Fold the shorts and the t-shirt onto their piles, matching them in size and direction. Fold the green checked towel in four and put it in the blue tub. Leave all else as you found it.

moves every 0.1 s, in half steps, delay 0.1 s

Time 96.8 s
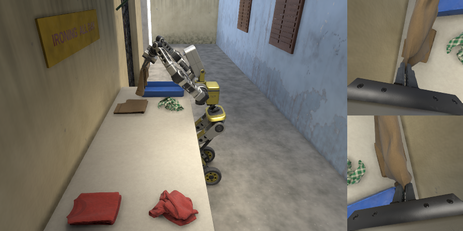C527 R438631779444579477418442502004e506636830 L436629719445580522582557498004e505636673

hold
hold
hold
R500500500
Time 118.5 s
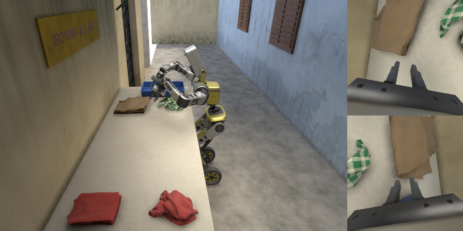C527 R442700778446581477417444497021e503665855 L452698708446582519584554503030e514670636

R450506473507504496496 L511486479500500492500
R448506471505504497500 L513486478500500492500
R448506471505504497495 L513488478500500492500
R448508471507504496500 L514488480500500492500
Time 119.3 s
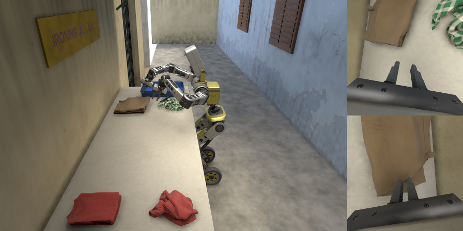C527 R419704765451586488413450497008e488664830 L458693699457588519590543503030e519670633

R446510474506504499500 L515492484500500498500
R448510473506502499500 L515494484
R448510473506502499500 L513494487
R446514474506504501500 L514492488
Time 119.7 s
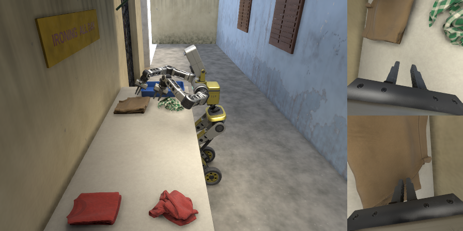C527 R407706759452588493412452497008e484666814 L461691696458589519590543503030e522670631

R449520475506504501500 L514494488
R461532483504502499500 L510496491
R473544490504502499500 L505498495
R483550498
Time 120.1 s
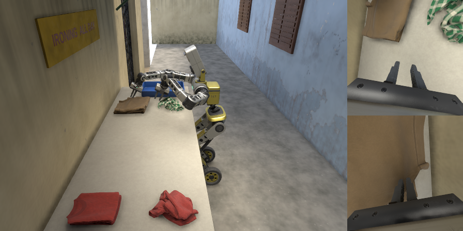C527 R399713755453588498412453497008e483672798 L463690694458589519590542503030e524670630

R491548498 L500500500
R498538500
R500528500
R500518500
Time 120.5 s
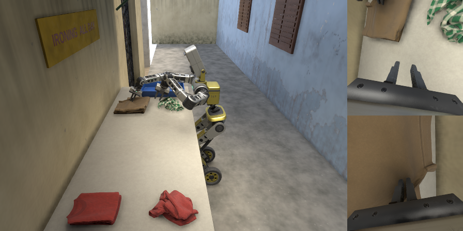C527 R398720755453588498412453497008e482675798 L463690694458589519590542503030e524670630

hold
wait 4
L496502499
hold
hold
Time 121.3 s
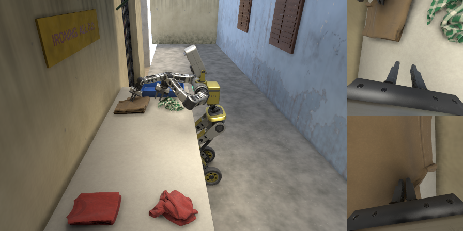C527 R398720755452588498412452497007e482676798 L463690694458589519590543503030e524671630

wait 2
R500504498
R501490498
R504472499
R510456500500500498500
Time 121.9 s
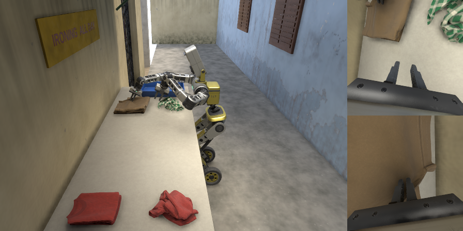C527 R398717755453588498412453497008e482674798 L463690694458589519591542503030e524671630

R529458501500500492500
R548472503501500485500
R560484502501500485500
R568492502501500485500
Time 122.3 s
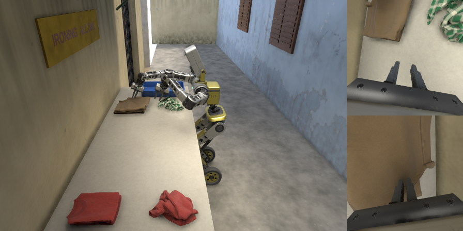C527 R406711755459591498409459497008e483670801 L463690694458589519591542503030e524671630

R571496503500500484500
R569502504500500484500e506482535
R564512501501500485500
R556524501501500487500
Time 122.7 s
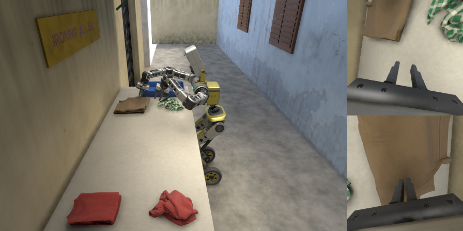C527 R423711756471596499404471496008e484665812 L463690694458589519591542503030e524671630

R535538502500500492500
R519546502
R508542500
R504530499
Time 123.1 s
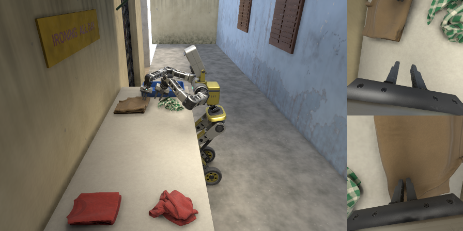C527 R428720756474597499403474496008e484668816 L463690694458589519591542503030e524671630

R502516500
hold
hold
R500484502500500498500 L502496500
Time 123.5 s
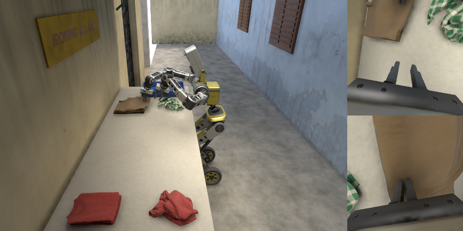C527 R428722756474597499404474496008e484669816 L463690694458589519591542503030e524671630

R503464503499500496500 L503490497
R509444504501500496500 L505484495
R514432507501502494507 L507482494500498498500
R519428512498510492500 L509484494500490492500
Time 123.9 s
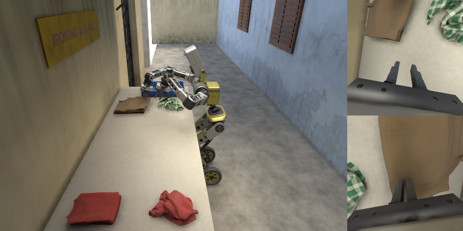C527 R430711757478597499403478497010e485664815 L464687693458589519591542504030e524670630

R525430517498518492514 L507486496499480486507
R532434521496524493500 L507488496498474482500e483472516
R537440526496526493508 L508490498497472480500
R544444530496526493500 L508492498497472480500
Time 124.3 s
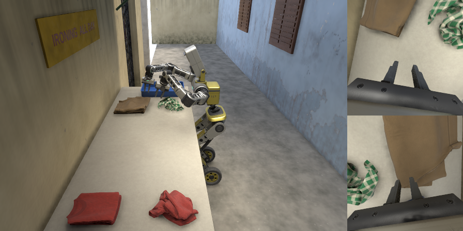C527 R437696762483599500402483514032e488657819 L466684692467594511593530520037e521665633

R550450535496528493508 L506494499497470480508
R555456540498528492500 L506492499497470480500
R558462544498526492500 L506494499497472480500
R560470543497524495500 L506498499497474480500e488476519
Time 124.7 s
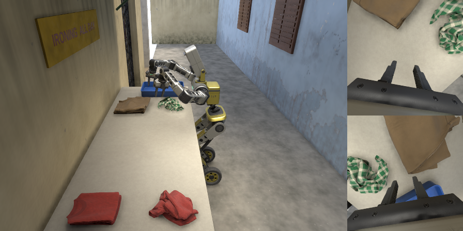C527 R449686770488599500407489534040e493652828 L467683691481598504590516540045e516661638

R557480542497520495510 L506498499496478483505e496472517
R548488536499516494500 L504498501497482488500
R533494525499512496500 L502500500498488492500e500484508
R517498512500506498500 L500500498499494496500
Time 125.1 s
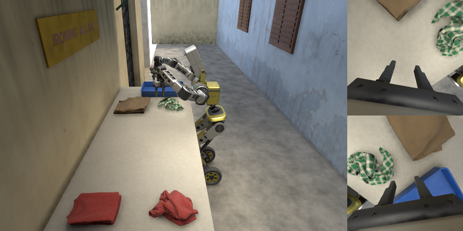C527 R459683778491600500412492546050e498651838 L468683691491600499585508552050e515656641

hold
hold
hold
hold
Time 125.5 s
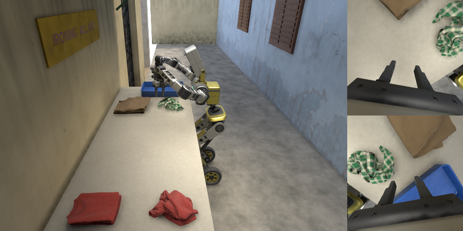C527 R460683779491600500412492547050e498651838 L468683691491600499584508553050e515655641

hold
L502500500
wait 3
B495500500
B483500500
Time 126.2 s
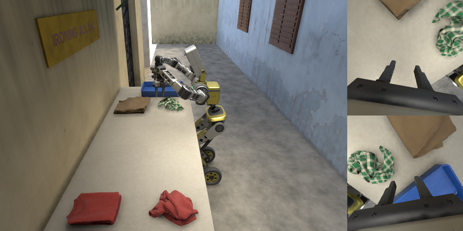C527 R460683779491600500412492547050e499651838 L468683691491600499585508553050e516655641

B468500500
R504498501 B460500500
L504498501 B462500499
B475500499
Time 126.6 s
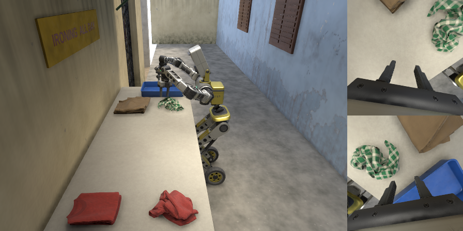C527 R474683779491600500412492547050e514651838 L482682691491600499585508553050e531655641

B491500501
B501500505
B502500511
B499500519
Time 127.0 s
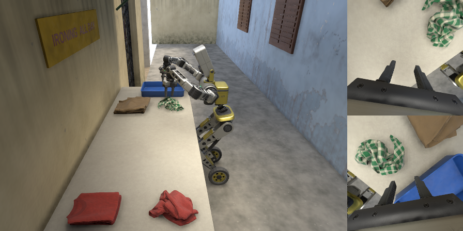C527 R478683778491600500411492546050e515651837 L487683691491600499584508554050e536655640

B497500526
R500500498 B497500532
L500500498 B496500537
B495500543
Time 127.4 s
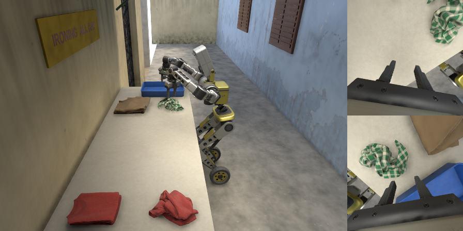C527 R477683768491600499408492538050e508651830 L493682682491600499579508561050e548655636

B495500549
B495500555
R500500498 B494499560
L502500500 B493499564
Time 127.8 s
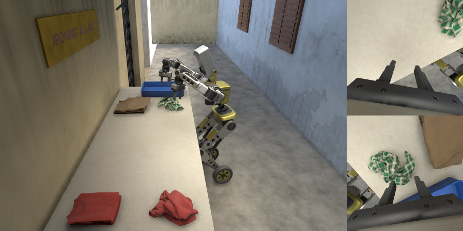C527 R478683751492600498403492523050e499651816 L508683668491600497569508572050e570655631

B493500568
B493500571
B493499575
L500500500500498500500 B493499578
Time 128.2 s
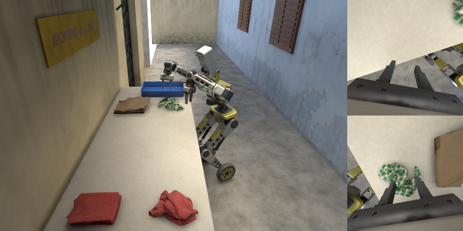C527 R483683728492600496400492502050e490651796 L530683654492600496552508585050e600656631

B492500580
B492500581
B492499582
R500500500 B492499582
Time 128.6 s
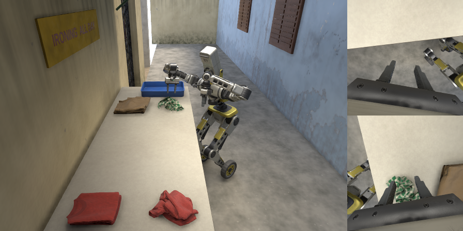C527 R496683703494600494403492477050e485651770 L560683643493600494528508596050e633656638

B492499582
B492500582
B492500581
B492499579
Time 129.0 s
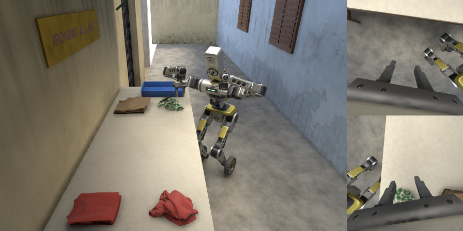C527 R514683682495600493412492453050e487651745 L591683640495600492503508600050e663656654

B492499577
B493500574
B493500571
B493499567
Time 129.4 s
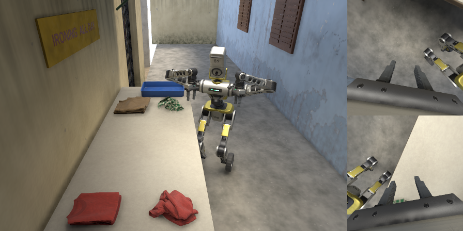C527 R536683668497600492425492434050e494651722 L620683645497600491480508598050e687656674

B494499563
B495500558
B495500553
B495500548
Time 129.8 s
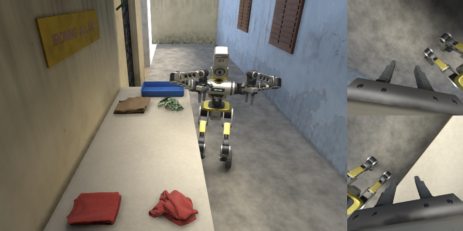C527 R555683660499600491439492421050e504651706 L642683653499600491461508592050e701656694

R499500502 B496500542
R498500500 L498500500 B496500536
B497500530
B498500523
